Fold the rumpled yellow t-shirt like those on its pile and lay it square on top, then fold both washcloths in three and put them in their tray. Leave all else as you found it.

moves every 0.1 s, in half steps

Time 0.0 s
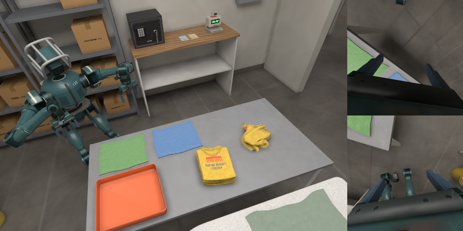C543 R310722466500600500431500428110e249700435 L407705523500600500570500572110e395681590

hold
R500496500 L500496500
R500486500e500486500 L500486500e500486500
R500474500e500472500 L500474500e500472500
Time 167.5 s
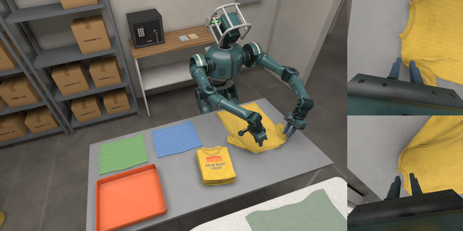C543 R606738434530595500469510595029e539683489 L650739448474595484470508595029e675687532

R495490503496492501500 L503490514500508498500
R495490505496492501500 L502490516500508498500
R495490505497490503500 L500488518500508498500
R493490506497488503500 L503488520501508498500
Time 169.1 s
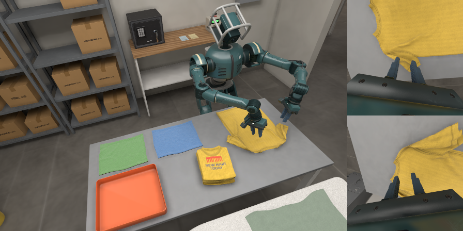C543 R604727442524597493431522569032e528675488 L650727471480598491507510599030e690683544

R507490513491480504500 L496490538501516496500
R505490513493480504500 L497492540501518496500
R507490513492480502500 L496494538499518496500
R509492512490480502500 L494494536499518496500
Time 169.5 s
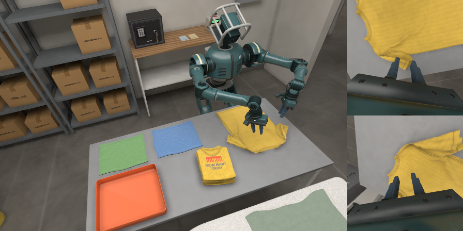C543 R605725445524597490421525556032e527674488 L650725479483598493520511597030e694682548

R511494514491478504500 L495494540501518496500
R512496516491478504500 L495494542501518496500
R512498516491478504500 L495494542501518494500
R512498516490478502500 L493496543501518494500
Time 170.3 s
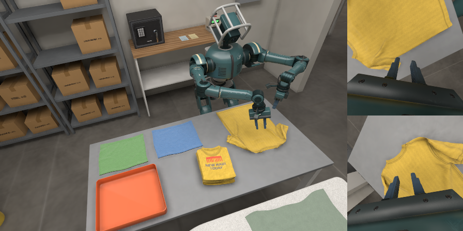C543 R613725453522596481405525516032e529672489 L646724499489599497551508586030e700681556

R540502532485468508500 L484504555501524496500
R547504532485470508500 L484506557501524496500
R553506533487470505500 L484510557501524496500
R555508534487470505500 L484514557501524496500
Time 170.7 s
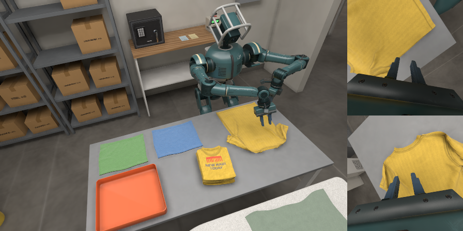C543 R624726461522595476403521490032e537671489 L642726512492600499566506575030e703682561

R555508534487470507500 L484514555501524496500e508500515
R553508533487470507500 L486512553501524496500e507494513
R550510531487470505500 L485512549499522496500
R550510529487472505500 L486514546500522498500
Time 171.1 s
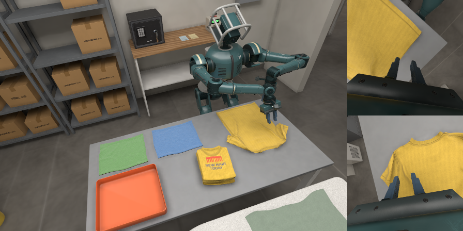C543 R635728468524593472407514467032e547671492 L639729523495600499579504561030e704681564

R548508530487472505500 L487514542501522498500
R546508530487472505500 L486512538501520496500
R541510525489474505500 L485512532501520496500
R536512522489476505500 L486512528501520496500
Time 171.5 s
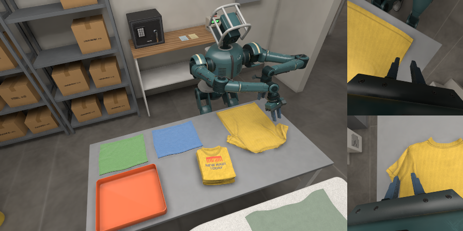C543 R645730474526591468415506447032e555672495 L636731531498600500588501548030e704683564

R534512521489476505500 L491512523499518496500
R531510517491478504500 L493514516500518498500
R528510514495484503500 L493514512500514500500
R523512511498488500500 L492514510500508500500
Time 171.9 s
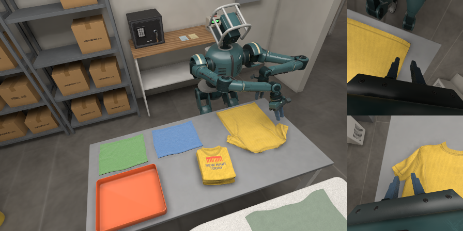C543 R652732478528590467424500435032e561673498 L634734535500600500593500537030e704684563

R521514510498490499500 L494516510500506500500
R519516510500490500500 L496518509500506500500
R517516510500492500500 L496520507500504500500
R514516509500492500500 L496520507500504500500
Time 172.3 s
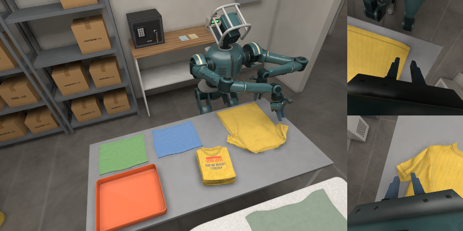C543 R655736480530590468428500430032e564675499 L633738536500600500594500534030e703686563

R512516507500494500500 L497518505500504500500
R512516506500494500500 L499516504500504500500
R512514506500494500500 L499514504500504500500
R511512504500496500500 L499510504500504500500
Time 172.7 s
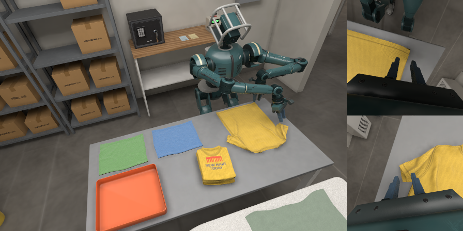C543 R658739481532590470432500427032e566678500 L633742538500600500595500531030e703688563

R507508503 L500506502
R502502501500498500500
hold
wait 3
L500500498
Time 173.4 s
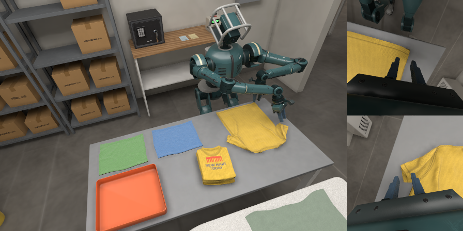C543 R659740482532590471433500426032e567678501 L633743538500600500595500530030e703689564

hold
hold
hold
R501506496 L500504498
R501510494 L501510498
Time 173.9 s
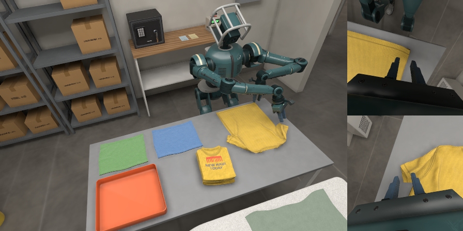C543 R659740481532590470433500426032e567679501 L633743537500600500595500530030e703689563

R503514495 L501514498
R505518495 L500516498
R507520494 L499516496
R507520494500500498500 L499518496
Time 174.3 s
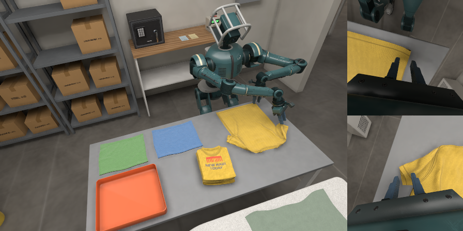C543 R660744480532590471433500426032e568681502 L633746537500600500595500530030e703691563

R509522494 L501518496
R508524492 L501516496
R504522493 L499514496
R502518491 L497514497
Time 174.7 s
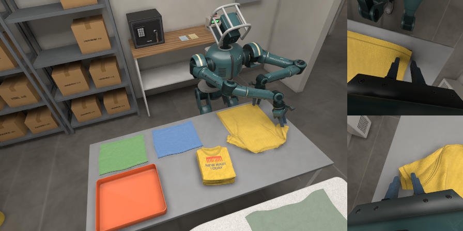C543 R661749478533590470433500426032e570684503 L633750536500600500595500530030e703692563

R503514493 L499512496
R503512497 L501508496
L501504498
L500502500
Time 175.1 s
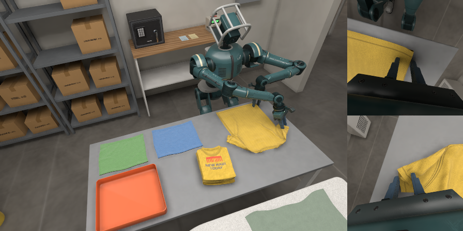C543 R662751477533590470433500426032e571686504 L633752535500600500595500530030e702693563

hold
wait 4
R500502498 L500502500
R501504498 L500504500
L500504500
